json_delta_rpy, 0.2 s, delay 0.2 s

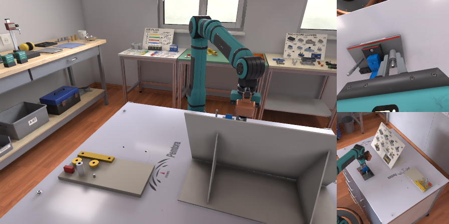R 501 270 56, 0 0 -100, -2 100 0, 19. Base. Camera 1367 232 520, -84 -28 -47, -31 95 0

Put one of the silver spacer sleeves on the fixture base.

{"arm": {"grip": 0.31}}
